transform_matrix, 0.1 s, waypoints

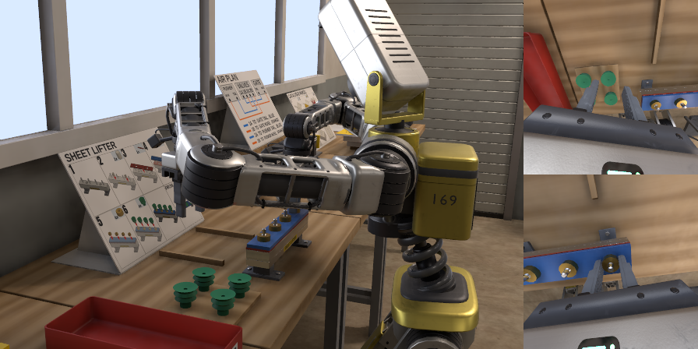R 282 -191 100, 0 0 -100, -2 -100 0, 28. L 429 149 180, 0 0 -100, -41 -91 0, 43. Base. Camera -4 1193 526, 25 -94 -24, -96 -27 2
right matrix: 1.000 -0.016 0.003 0.282 -0.016 -1.000 -0.002 -0.191 0.003 0.002 -1.000 0.100; gripper: 0.028
left matrix: 0.914 -0.406 -0.001 0.429 -0.406 -0.914 0.001 0.149 -0.001 0.000 -1.000 0.180; gripper: 0.043
base: 0.000 0.000 0.000

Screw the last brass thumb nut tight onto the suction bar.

right matrix: 0.871 -0.491 0.002 0.282 -0.491 -0.871 -0.004 -0.191 0.003 0.002 -1.000 0.100; gripper: 0.015
left matrix: 0.911 -0.412 -0.001 0.429 -0.412 -0.911 0.001 0.148 -0.002 -0.001 -1.000 0.180
